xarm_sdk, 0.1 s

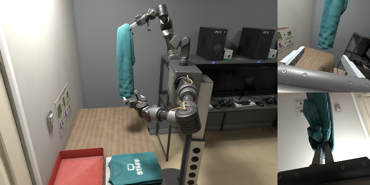R 462 -102 931, 81 30 -50, -34 94 0, 7. L 407 215 507, 34 -94 -9, -94 -34 0, 110. Base. Camera 332 1342 1025, 3 -92 -39, -100 -4 2
right.set_servo_cartesian([462.4, -102.5, 931.0, -179.9, 59.8, -159.8])
right.set_gripper_position(56)
left.set_servo_cartesian([406.6, 214.9, 506.5, 179.9, -84.9, -69.8])
left.set_gripper_position(850)
base.move(0.0, 0.0, 0.0)

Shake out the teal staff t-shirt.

right.set_servo_cartesian([461.9, -103.1, 929.0, -175.2, 59.0, -153.3])
right.set_gripper_position(34)
left.set_servo_cartesian([406.6, 213.7, 503.4, 179.9, -84.9, -69.9])
